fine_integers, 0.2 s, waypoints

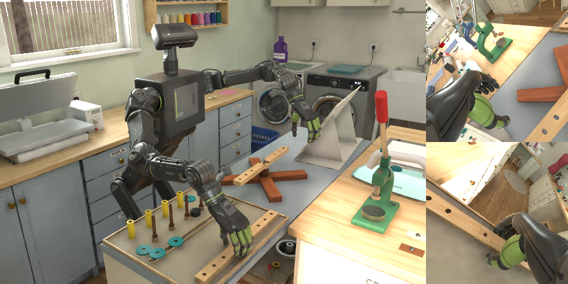R 647 -484 26, 0 0 -100, 100 -5 0, 46, tips 15 16 124, 21 77 125, 4 78 125, -12 78 122, -27 80 110. L 601 91 154, 0 0 -100, -94 35 0, 65, tips 15 -7 125, 21 -86 125, 4 -86 126, -12 -87 122, -27 -89 109. Base. Camera 1088 -1209 663, -54 76 -36, 82 57 -2
64662,-48388,2581,22706,21662,10,4645,1505,1581,12418,2117,7694,12549,372,7759,12539,-1231,7763,12158,-2722,8005,10956,60064,9126,15443,-17953,25762,22,6463,1516,-668,12458,2118,-8637,12545,411,-8625,12550,-1244,-8665,12163,-2743,-8912,10924,0,0,0

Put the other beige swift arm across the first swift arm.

64683,-48470,2327,22708,21654,-109,4660,1516,1533,12425,2123,7715,12526,377,7844,12513,-1232,7811,12152,-2803,8038,10953,60067,9120,15440,-17865,25818,10,6495,1525,-624,12466,2119,-8685,12556,417,-8675,12494,-1240,-8684,12163,-2800,-8961,10892,-59,0,-3
